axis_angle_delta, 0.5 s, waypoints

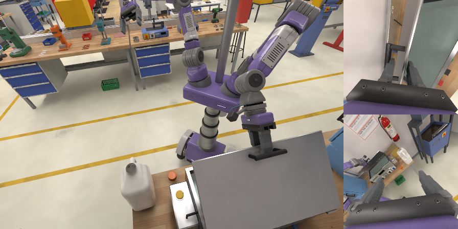R 270 -421 600, 67 50 -55, 34 -87 -37, 94. L 535 324 381, 49 50 -72, -51 -50 -70, 34. Camera 903 242 826, -58 -41 -70, -53 85 -6

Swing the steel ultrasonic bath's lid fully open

right position: 0.0 0.0 0.0
left position: 7.4 7.0 7.0; rotation: 0.71 -0.70 0.00 6.5; gripper: 3.5
